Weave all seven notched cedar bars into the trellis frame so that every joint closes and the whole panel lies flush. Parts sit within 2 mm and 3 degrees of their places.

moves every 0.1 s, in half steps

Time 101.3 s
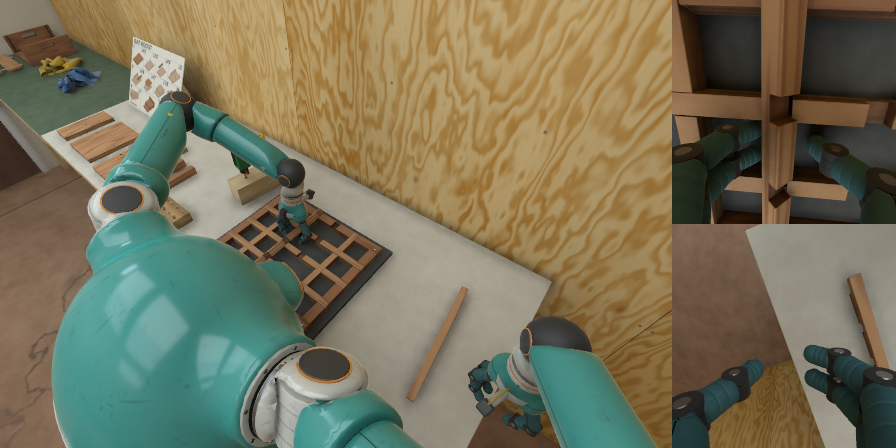C547 R563663294500600500446500584034t500474645i512525646m488525647e541578228 L464692419492600500575506434040t500530646i512473646m488473647e404602441

Lt500511501
hold
Lt500502500
Lt500499500
Lt500498500
Lt500496500
Lt500495500
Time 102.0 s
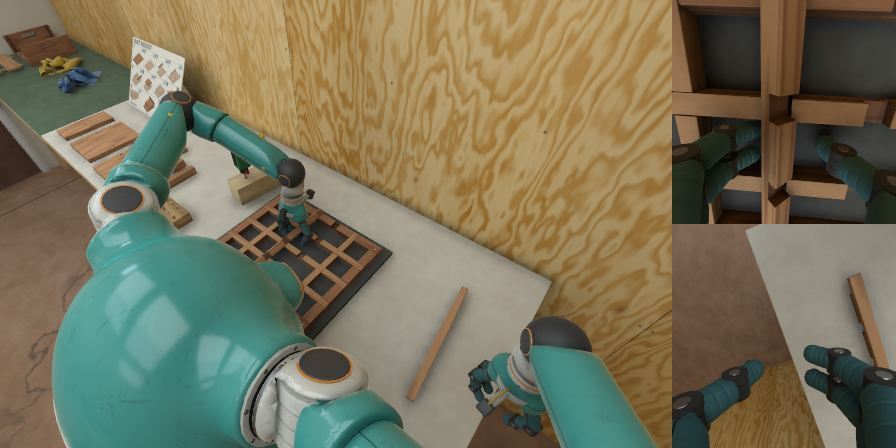C547 R563663294500600500446500584034t500474645i512525646m488525647e541578228 L464691419492600500575506434046t500535646i512472646m488472647e404602441

Lt500495500
L498502501497500497500t500495500i500501500m500501500
L496500501489500489500t500496499i500503500m500504500
L494498502483500479500t500491498i500508499m500508499
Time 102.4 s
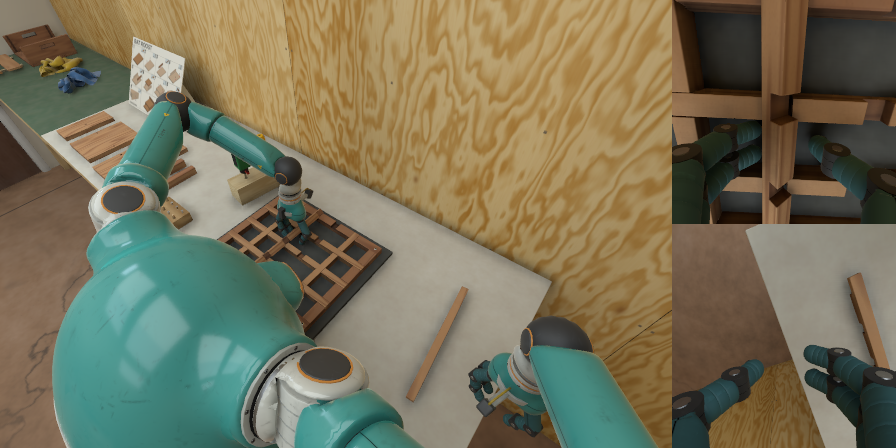C547 R563663294500600500446500584034t500474645i512525646m488525647e541578228 L464691419498600495575498434038t500529645i512474646m488474647e401603441

L494496502479498474500t500487496i500512497m500511497e432496496
L494496502478498472500t500499500i500499500m500499500
L493496503478500470500
L493494503478500470500t500505502i500494502
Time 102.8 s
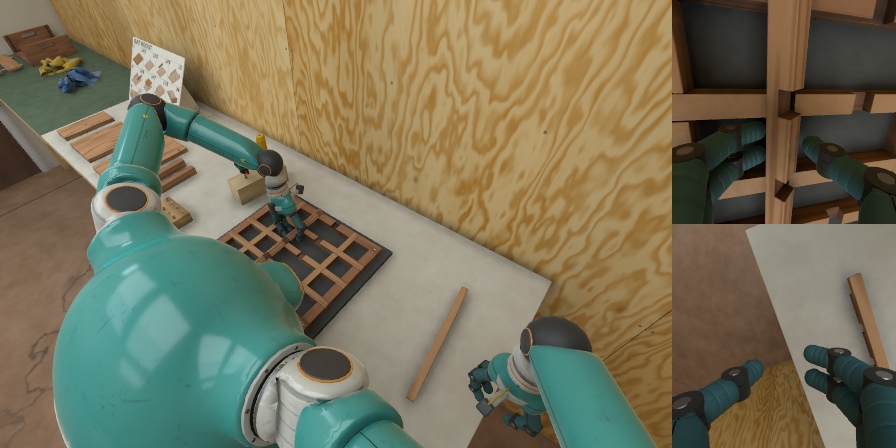C547 R563663294500600500446500584034t500474645i512525646m488525647e541578228 L463690419519596480572473437032t500525645i512476646m488476646e386603440

L493498503476498471500i500498501m500498501
L494498502476498471500
L493498503478500470500t500495499i500504499m500504499
L495500504479500474500t500491497i500507498m500508498
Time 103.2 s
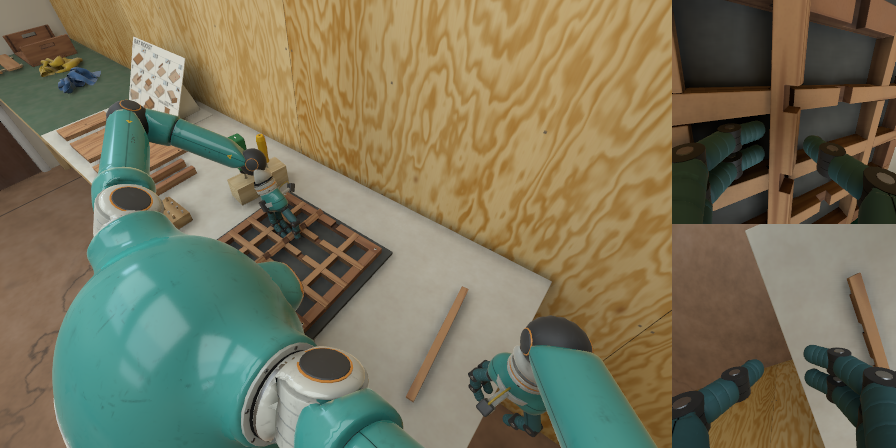C547 R563663294500600500446500584034t500474645i512525646m488525647e541578228 L462690419538585465564448444030t500524645i512477646m488477646e374605437

L496500506483498479500t500486496i500511497m500512497
L497500503490498485500
L498500501495500491500t500506503i500496502m500495502
L498500501t500508503i500493502m500493502
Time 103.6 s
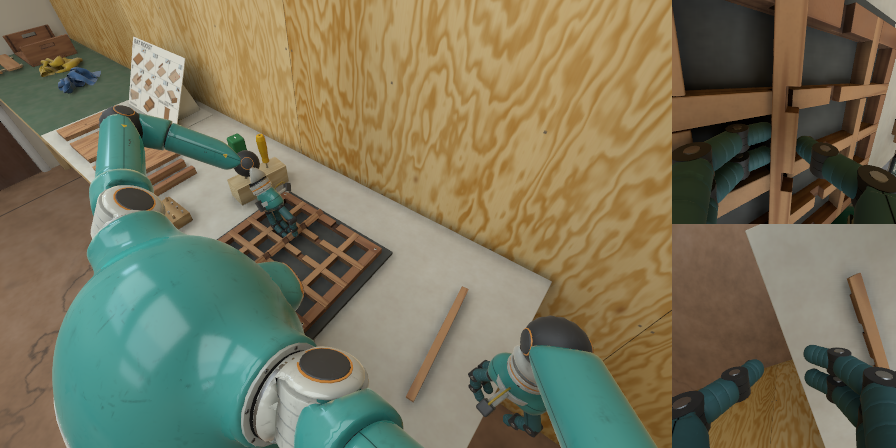C547 R563663294500600500446500584034t500474645i512525646m488525647e541578228 L462689419546578459559438449021t500520645i512482645m488481646e369607435

Lt500509503i500493503m500492502
Lt500503501i500494502m500495501
Lt500494500i500503501m500504501
L498504501t500493499i500506499m500505500
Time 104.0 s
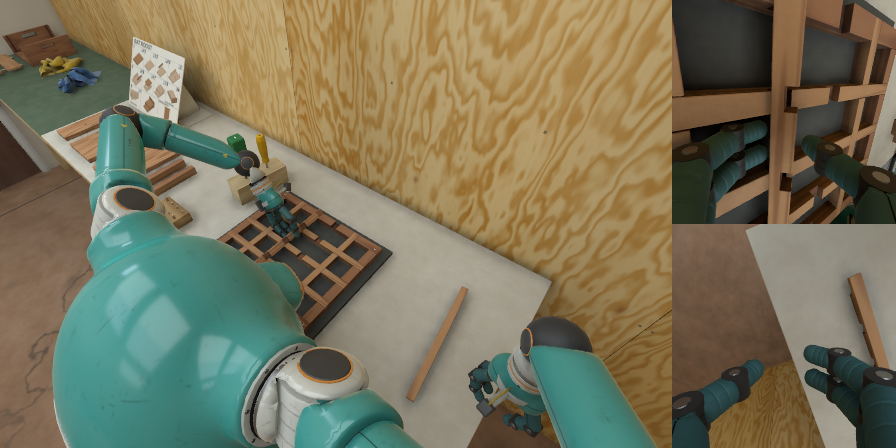C547 R563663294500600500446500584034t500474645i512525646m488525647e541578228 L461689420546579459559438448026t500522646i512479647m488479647e369607435

L498504501t500493499i500507499m500506499
Lt500494499i500506499m500506499
Lt500499500i500505500m500505500
Li500501500m500501500
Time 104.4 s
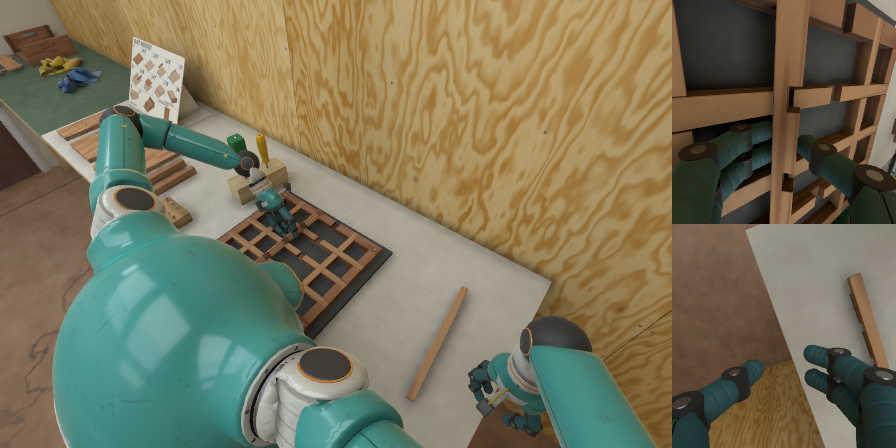C547 R563663294500600500446500584034t500474645i512525646m488525647e541578228 L461689420546579459559438448018t500519646i512485647m488484647e369607435

Lt500491497i500506498m500505498
Lt500480491i500513494m500513494
Lt500471485i500520491m500520491
Lt500473486
Li500520491
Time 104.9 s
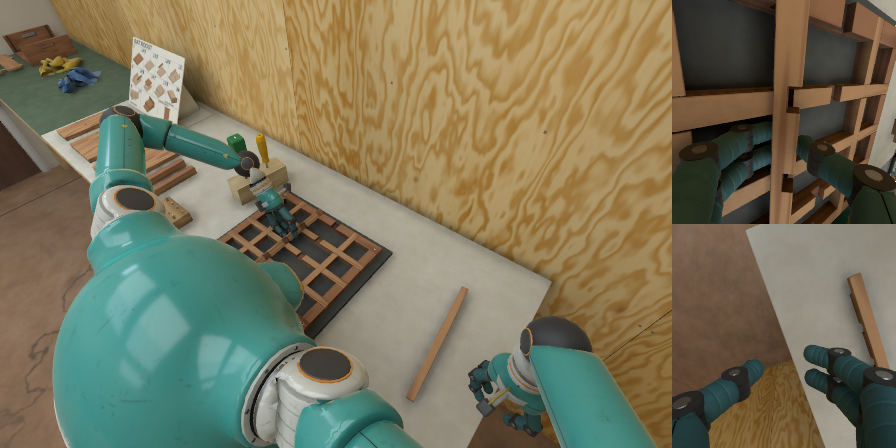C547 R563663294500600500446500584034t500474645i512525646m488525647e541578228 L461689419546579459559438449014t500517645i512486646m488486646e369607435

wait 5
L498498501
L498494501501500502500
L500490500504500505500
L501486497508500510500
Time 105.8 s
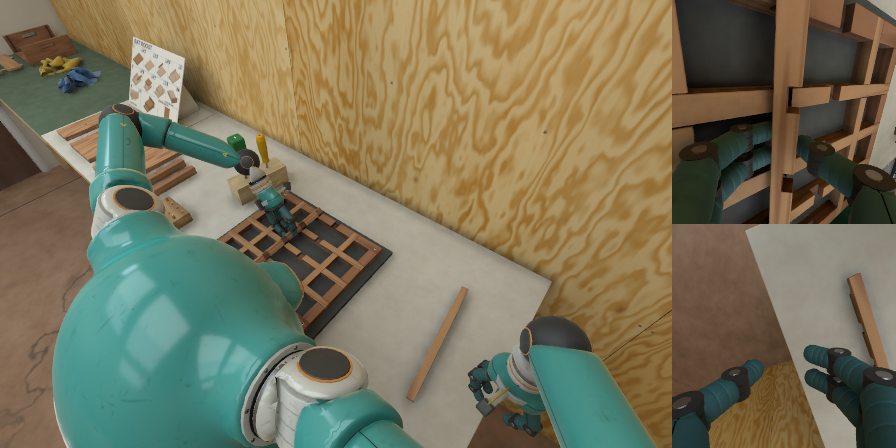C547 R563663295500600500446500584034t500474645i512525646m488525647e541578228 L461688420544581461561441447014t500517645i512486646m488485646e370606435

L503482497512500515500
L505478496516500520500
L505480496520500524500e536472510
L505484496524500529500
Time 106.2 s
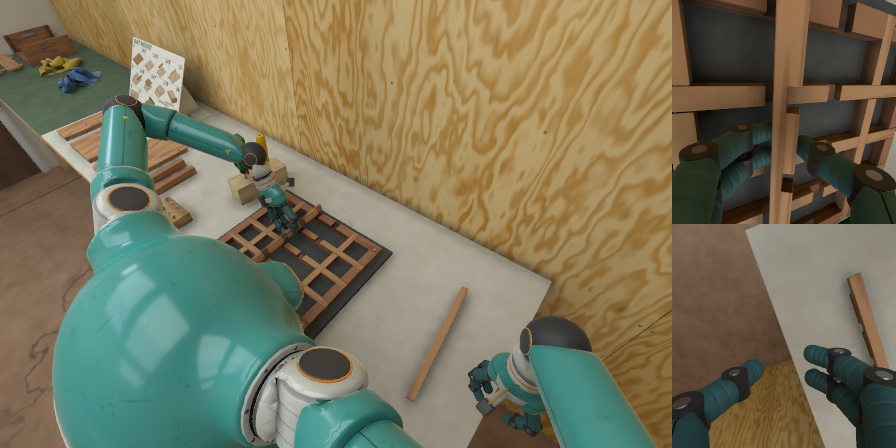C547 R563663294500600500446500584034t500474645i512525646m488525647e541578228 L462684419531591472569458441014t500516645i512486646m488485646e374601436

L505490496527502530500
L506496498527500530500
L506498498526500529500
L505498496526500529500
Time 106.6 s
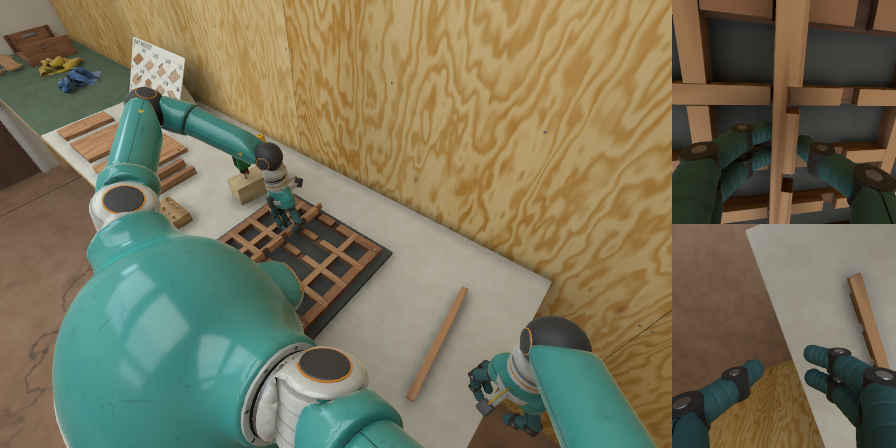C547 R563663294500600500446500584034t500474645i512525646m488525647e541578228 L462684419510599491575486435014t500516645i512486646m488485646e387598439

L507498495527500530500
L507500495527500530500
L505500496525500531500e590492500
L505500496524500529500
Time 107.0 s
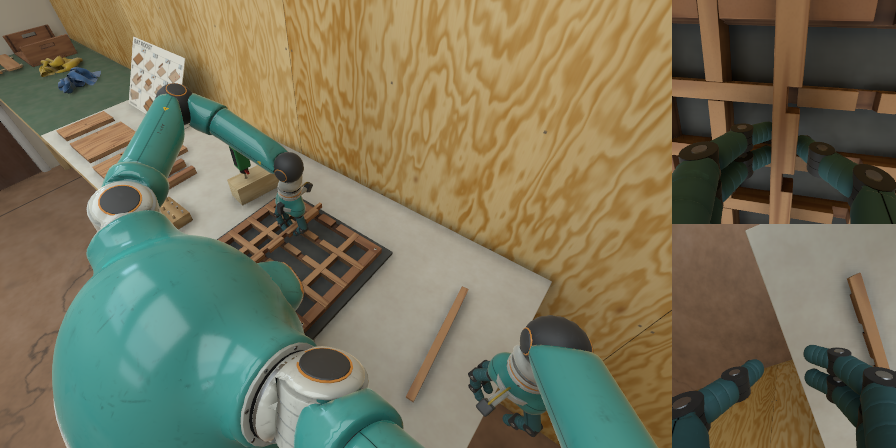C547 R563663295500600500446500584034t500474645i512525646m488525647e541578228 L463683419487599510575516435014t500516645i512486646m488485646e404597441

L507500495527500530500
L504504494527500530500
L505504496526500529500
L505506496526500529500
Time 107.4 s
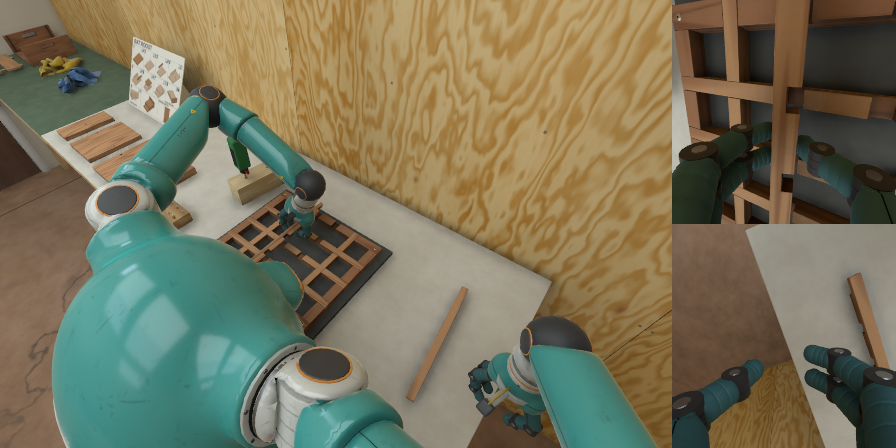C547 R563663294500600500446500584034t500474645i512525646m488525647e541578228 L463684418467590528568544441014t500516645i512486646m488485646e423598438

L504506494524500529500
L504506494523500527500
L504506494523500526500e575508467
L503508497519500523500e568498465
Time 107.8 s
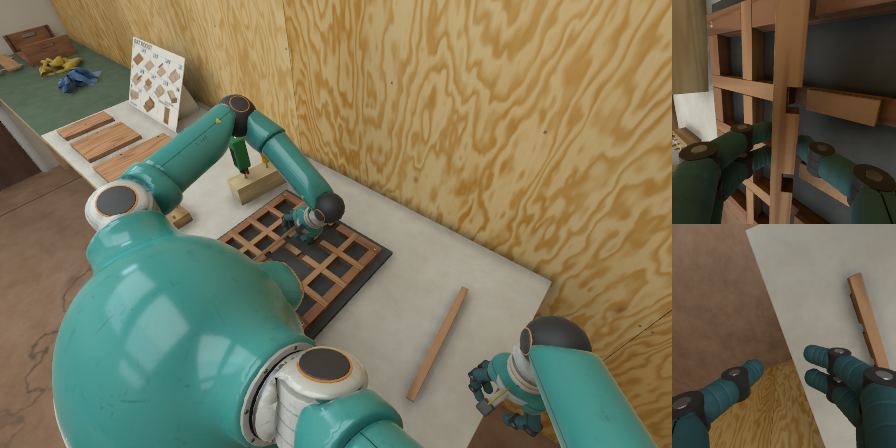C547 R563663294500600500446501584034t500474645i512525646m488525647e541578228 L464685417450576542557565450014t500516645i512486646m488485646e440601432

L502506499513500517500e551494470
L501502502507500508500
L500500500
hold
hold
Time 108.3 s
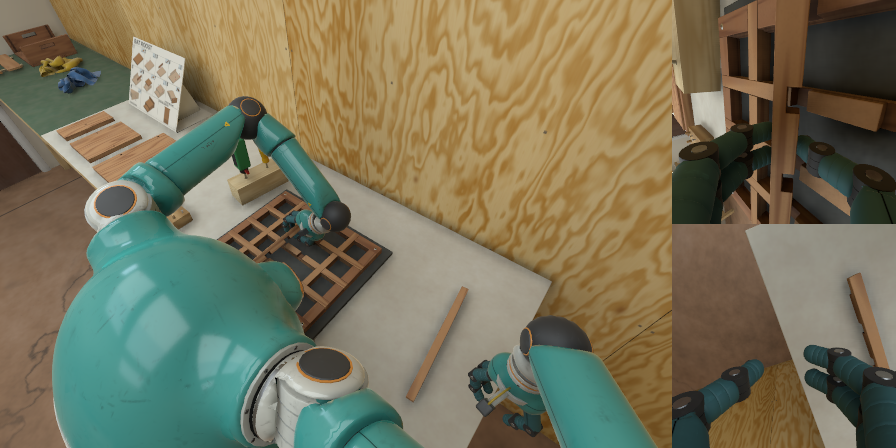C547 R563663295500600500446500584034t500474645i512525646m488525647e541578228 L464685418446571546554571454014t500516645i512486646m488485646e447600428

L497510503498500501500
L493518505499498503500
L493520505
L497516503
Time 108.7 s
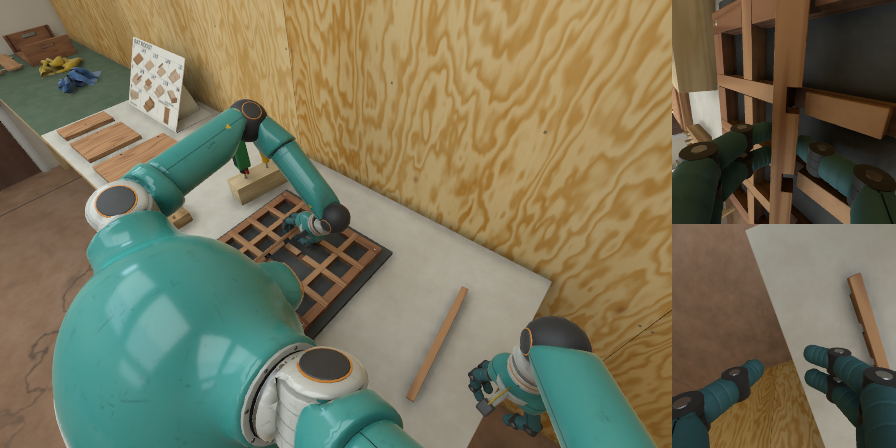C547 R563663295500600500446500584034t500474645i512525646m488525647e541578228 L463688418445570545553571454014t500516645i512486646m488485646e447602428

L498512501
L498508501t500481491i500516493m500515493
L500504500497500499500t500493498i500506498m500505498
L499502498496502495500t500501500i500499500m500499500
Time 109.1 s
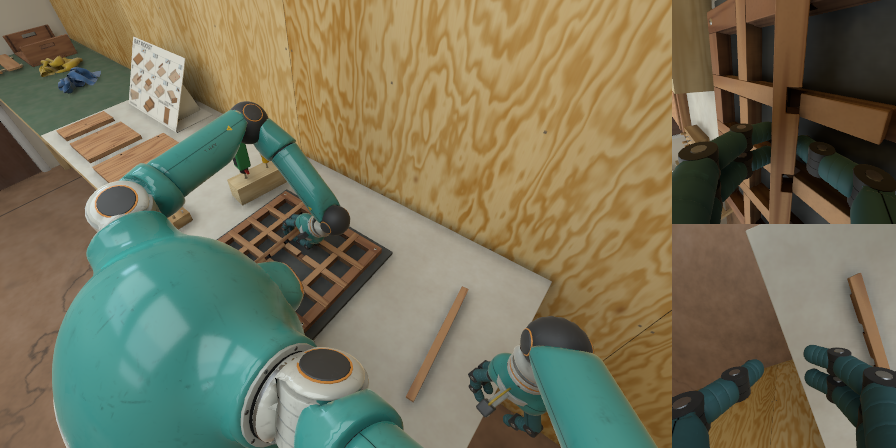C547 R563663294500600500446500584034t500474645i512525646m488525647e541578228 L463690418445571545553571454015t500517645i512485646m488485646e447603428

L499502498495502491500t500503500i500498500m500498500
L499500498493502488500t500501500i500501500m500501500
L500496500490500485500t500501500i500500499m500500499
L500494500485500482500t500504500i500496500m500496500
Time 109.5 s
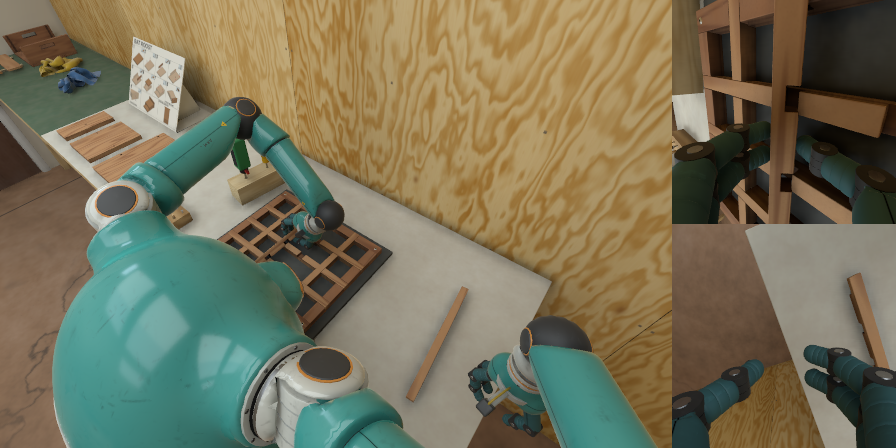C547 R563663294500600500446500584034t500474645i512525646m488525647e541578228 L463690418452577542558564450019t500519645i512482647m488482646e442601431

L498496501479500480500t500507500i500491500m500491500
L497496503477500474500t500504500i500494500m500494500
L495496504476500471500t500505500i500495500m500495500
L495494504474500471500
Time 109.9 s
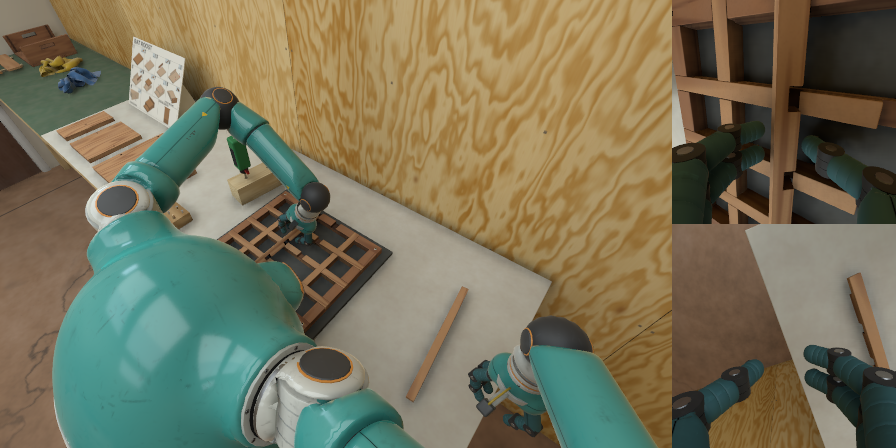C547 R563663294500600500446500584034t500474645i512525646m488525647e541578228 L463689418467590528568544441032t500524645i512475646m488475646e428598437

L495496504474500471500
L496496506476500471500e410490517
L496498506475500469500
L495498504474500471500
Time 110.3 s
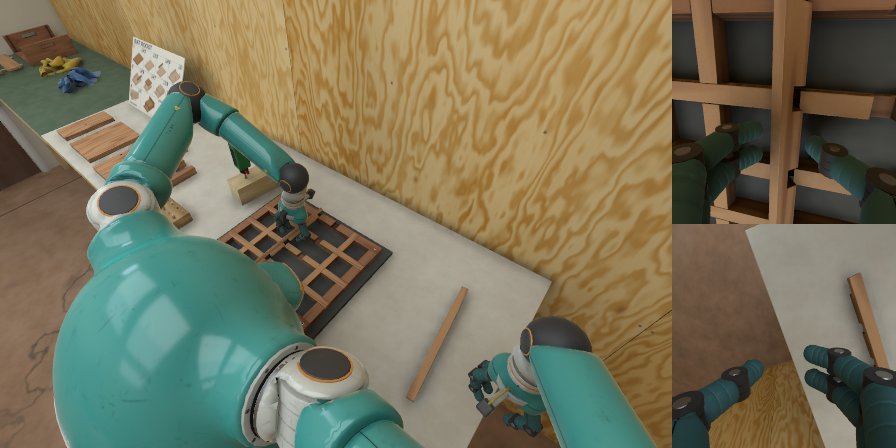C547 R563663294500600500446500584034t500474645i512525646m488525647e541578228 L462688419488599511574516435036t500527645i512474646m488474646e409596440

L495500504474500471500
L496500506473500470500
L494502507474500471500t500497500i500503500m500502500
L495502504474500471500t500499500i500501500
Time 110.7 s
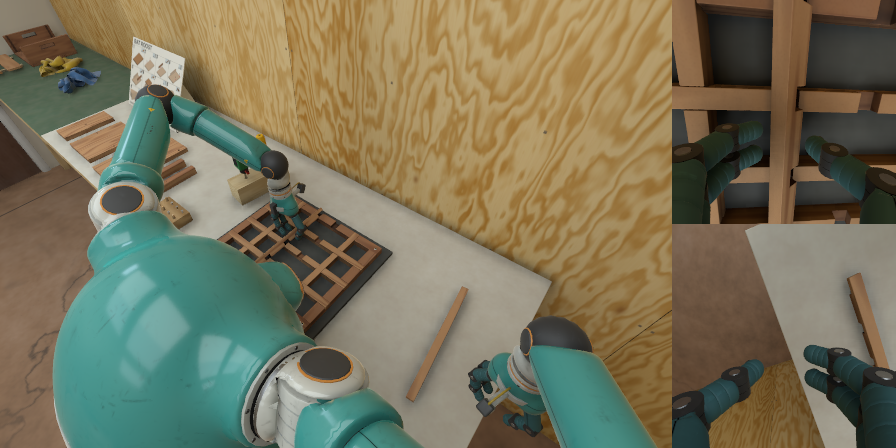C547 R563663294500600500446500584034t500474645i512525646m488525647e541578228 L462688419509599492575488435035t500526645i512474646m488474646e391598440

L495502504474500471500t500497500i500503500m500503500
L493500505476500471500t500499500
L493502503473500470500t500497500i500503500m500502500
L494504502474500471500t500499500i500501500
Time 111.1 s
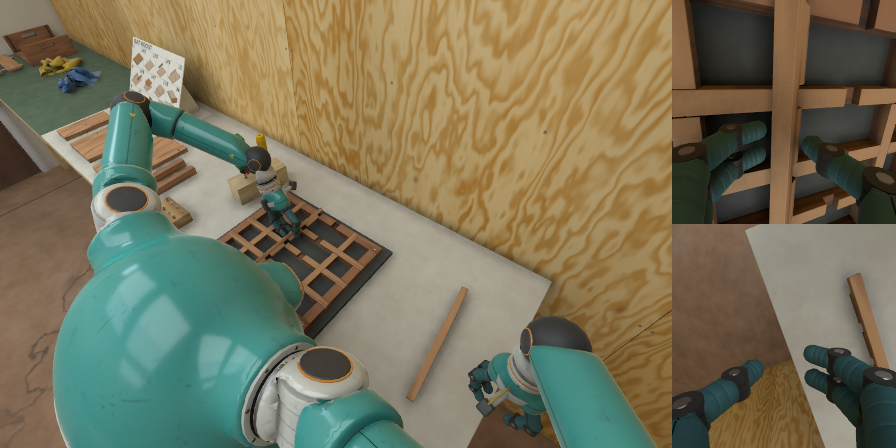C547 R563663294500600500446500584034t500474645i512525646m488525647e541578228 L461688419530592473569460440030t500524645i512477646m488477646e377600437

L497506503477500474500t500497500i500503500m500502500
L499504503481500477500t500500501i500501500m500501500
L499504503486500482500t500498500i500502500m500502500
L499502503491500487500t500501500i500499500m500500501
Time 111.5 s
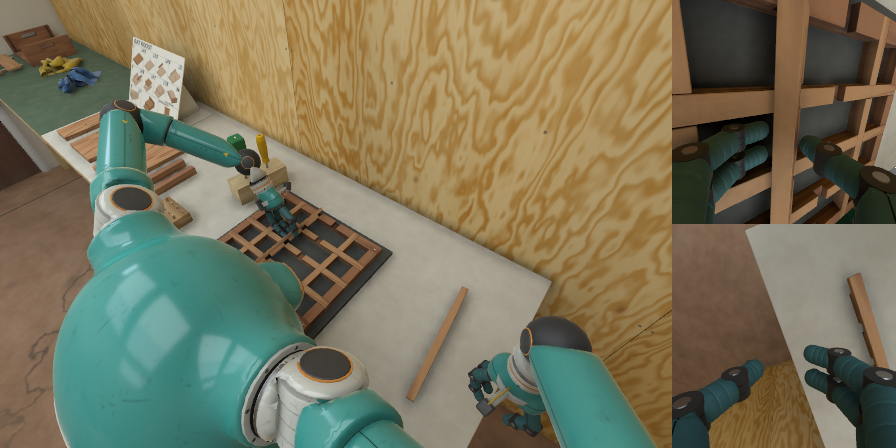C547 R563663294500600500446500584034t500474645i512525646m488525647e541578228 L461689420544581461561441447026t500522645i512479646m488479646e371604435

hold
hold
hold
L499500503t500496500i500504500m500506499
L500496504
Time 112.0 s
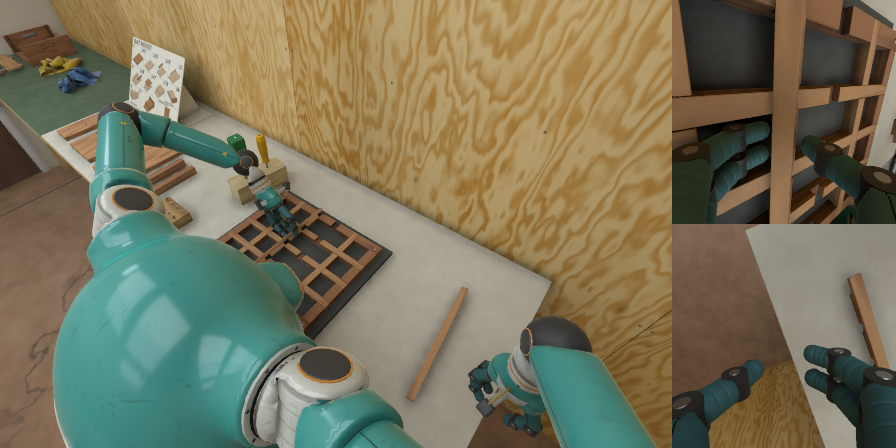C547 R563663294500600500446500584034t500474645i512525646m488525647e541578228 L461689420547579460559438448025t500522645i512480646m488480647e370605435

L500496504t500496500i500504500
Lt500496500i500504500m500505500
Lt500496500i500504500
Lt500498500i500504500m500499500
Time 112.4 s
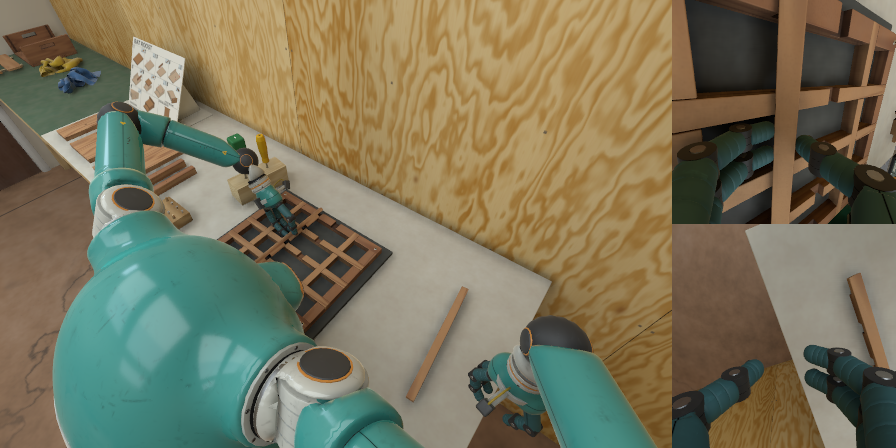C547 R563663294500600500446500584034t500474645i512525646m488525647e541578228 L461688421547579459559438448016t500518646i512485647m488485647e370605435

Lt500496499i500503499m500504499
Lt500486494i500510496m500512495
L500496500t500477488i500518492m500520491
L499490498501500504500t500474486i500520491m500521490e504486500
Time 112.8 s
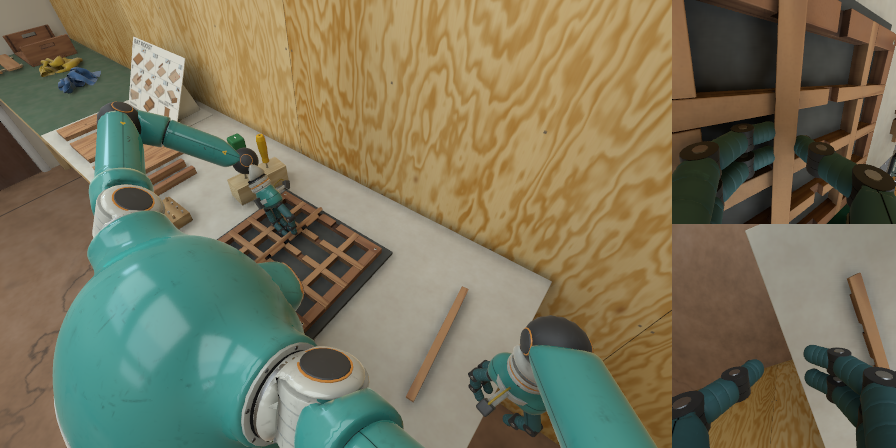C547 R563663294500600500446500584034t500474645i512525646m488525647e541578228 L461688421546579459559438448012t500516644i512486646m488486646e369604435

L499482498507500508500t500475487
L501478497511500513500
L502482495515500518500
L504486494518500523500
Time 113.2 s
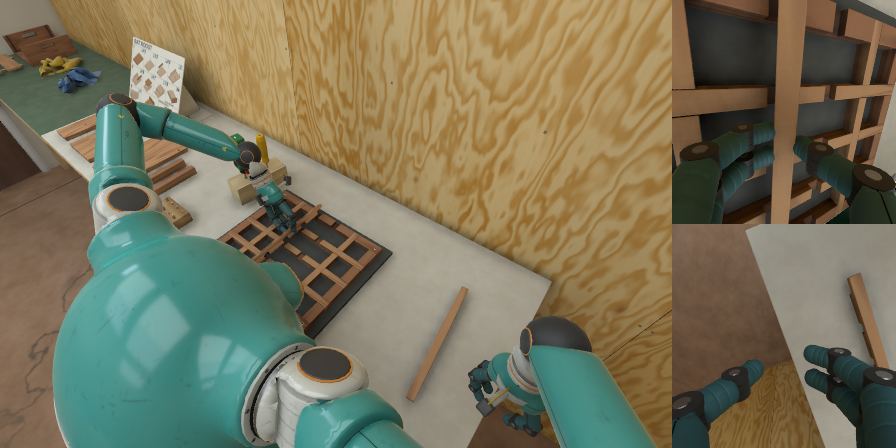C547 R563663294500600500446500584034t500474645i512525646m488525647e541578228 L461684420538587467565450443012t500515644i512486646m488486646e372600435

L507490495520500524500
L509494495523500526500
L509500495523500527500
L509504495523500527500e563486514
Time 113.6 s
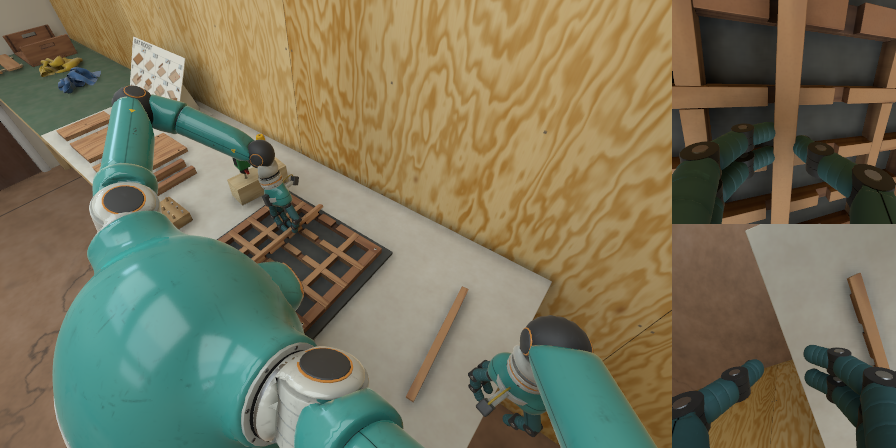C547 R563663294500600500446500584034t500474645i512525646m488525647e541578228 L462683419520596482573473437012t500515644i512486646m488486646e381597438

L507504495523500526500e564488512
L507504495519500523500e561492509
L504506494514500518500e554496507
L506502498511500513500
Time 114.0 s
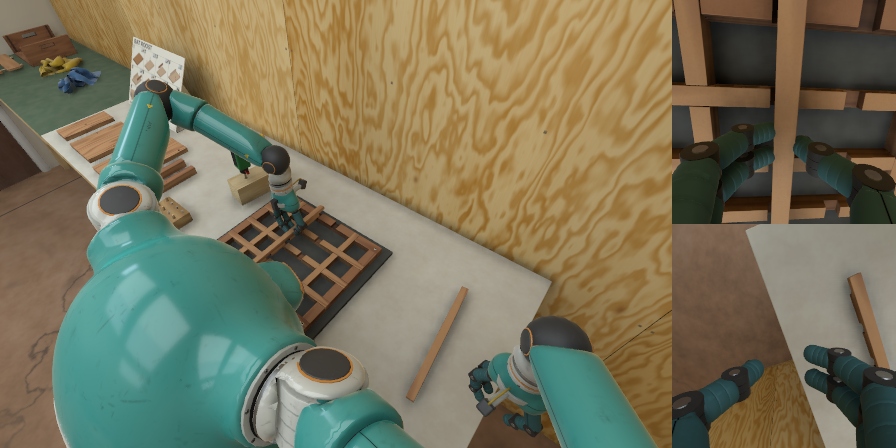C547 R563663294500600500446500584034t500474645i512525646m488525647e541578228 L463685419505600495575493434012t500515644i512486646m488486646e394595440

L502502499507500508500
hold
hold
hold
L499504498501500504500
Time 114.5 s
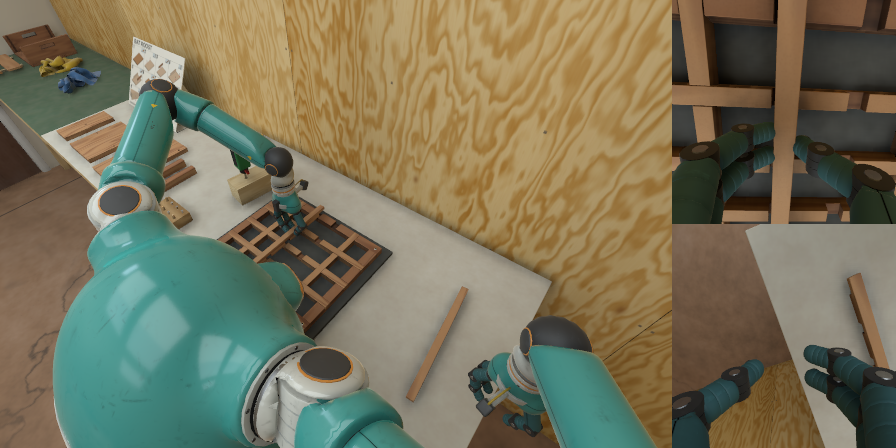C547 R563663294500600500446500584034t500474645i512525646m488525647e541578228 L463684419503600497575496434012t500515644i512486646m488486646e397594440

L497508499503500507500
L498510501
L498510501
L494510496
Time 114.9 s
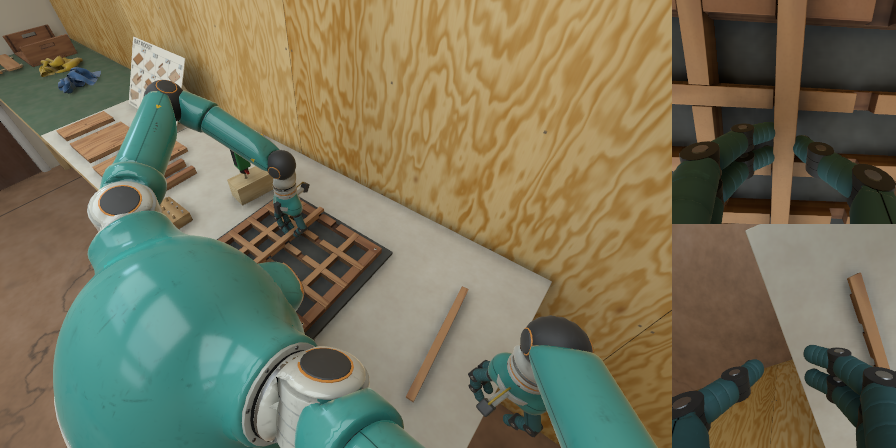C547 R563663294500600500446500584034t500474645i512525646m488525647e541578228 L463686419499600499575500434012t500515644i512486646m488486646e399595440

L493510494501500502500
L497512497
L500506500500500500500
hold
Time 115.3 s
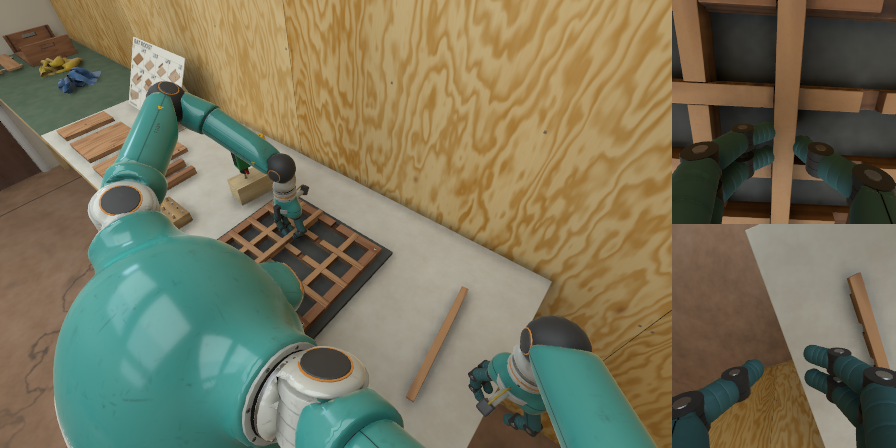C547 R563663295500600500446500584034t500474645i512525646m488525647e541578228 L462688418499600499576500434012t500515644i512486646m488486646e399596441

L501500502
hold
hold
L501502497
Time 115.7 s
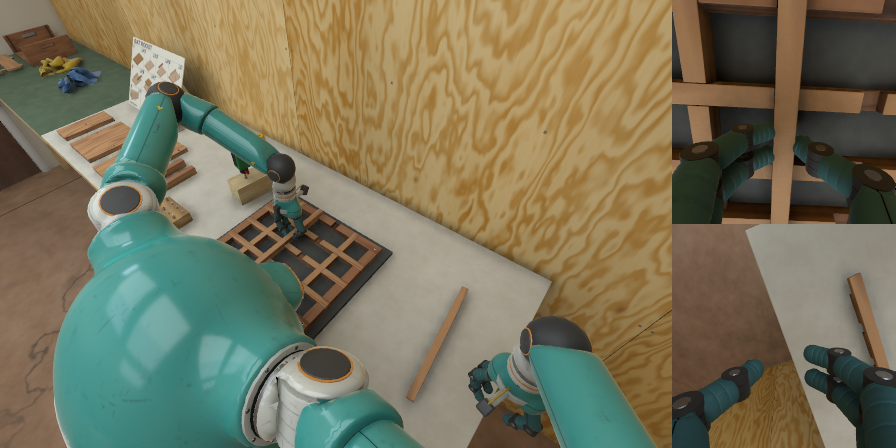C547 R563663294500600500446500584034t500474645i512525646m488525647e541578228 L462688419499600499576500434012t500515644i512486646m488486646e399596441

L501502497503500501500
L501504497
L499502498
L494502502t500477488i500521490
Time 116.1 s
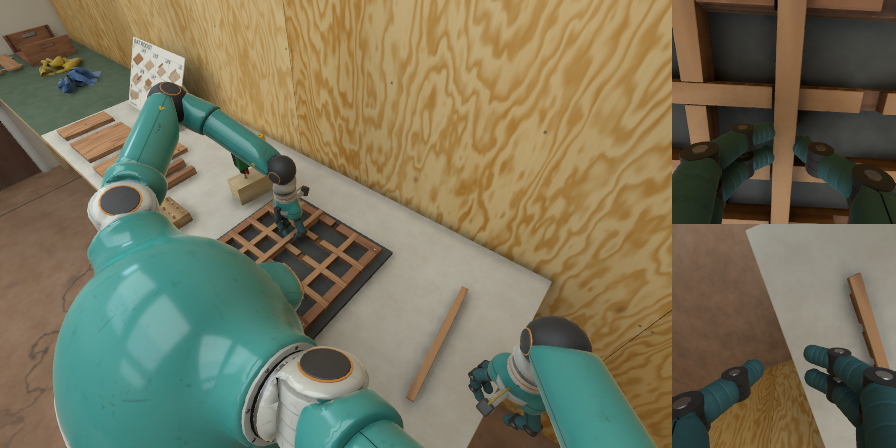C547 R563663294500600500446500584034t500474645i512525646m488525647e541578228 L462689418499600500575501434012t500515644i512486646m488486646e400596441

L491502505501500502500
L498502507504500505500
L506502504507500508500
L507508502508500510500
